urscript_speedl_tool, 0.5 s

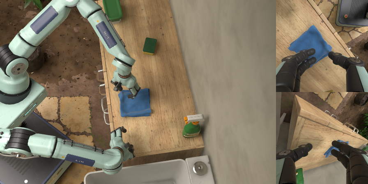R -41 1627 546, 19 78 59, -54 -42 73, 60, tips 0 -42 176, 15 40 178, -15 40 178. L -45 1593 793, 1 100 0, -88 1 47, 38, tips 0 31 176, 15 -30 178, -15 -30 178. Camera 2509, 1 90 44, 100 -1 0

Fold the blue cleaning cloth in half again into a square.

speedl(in_tool([0.000, 0.000, 0.000, 0.00, 0.00, 0.00]), a=5) # right
rq_move(154) # right
set_thumb([0.000, 0.000, 0.000]) # right
set_index([0.000, 0.000, 0.000]) # right
set_middle([0.000, 0.000, 0.000]) # right
speedl(in_tool([0.047, 0.013, 0.020, 0.05, -0.02, -0.68]), a=5) # left
rq_move(191) # left
set_thumb([0.000, 0.000, 0.000]) # left
set_index([0.000, 0.000, 0.000]) # left
set_middle([0.000, 0.000, 0.000]) # left
